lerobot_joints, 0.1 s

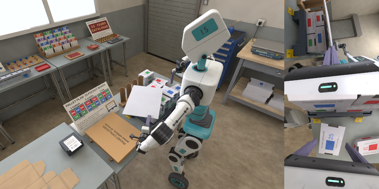R joints 103 83 -122 138 -104 76 -12, 282 -315 153, 0 0 -100, 93 -37 0, 123. L joints -47 99 -17 104 26 72 -70, 298 263 233, 30 -95 0, 1 1 100, 2. Torso joints 383. Base. Camera -49 999 1122, 37 -67 -64, -88 -48 0
{"right_j1.pos": 102.7, "right_j2.pos": 82.9, "right_j3.pos": -122.1, "right_j4.pos": 138.3, "right_j5.pos": -103.8, "right_j6.pos": 76.0, "right_j7.pos": -11.5, "right_grip.pos": 96, "left_j1.pos": -46.6, "left_j2.pos": 99.1, "left_j3.pos": -17.2, "left_j4.pos": 104.1, "left_j5.pos": 25.7, "left_j6.pos": 72.3, "left_j7.pos": -69.6, "left_grip.pos": 1, "t1.pos": 382.6, "forward.pos": 0.0, "left.pos": 0.0, "turn_left.pos": 0.0}

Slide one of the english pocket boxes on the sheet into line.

{"right_j1.pos": 102.4, "right_j2.pos": 82.8, "right_j3.pos": -122.2, "right_j4.pos": 138.2, "right_j5.pos": -104.1, "right_j6.pos": 75.7, "right_j7.pos": -11.4, "right_grip.pos": 96, "left_j1.pos": -38.7, "left_j2.pos": 85.4, "left_j3.pos": -10.0, "left_j4.pos": 101.9, "left_j5.pos": 6.0, "left_j6.pos": 68.8, "left_j7.pos": -50.7, "left_grip.pos": 0, "t1.pos": 384.2, "forward.pos": 0.0, "left.pos": 0.0, "turn_left.pos": 0.0}
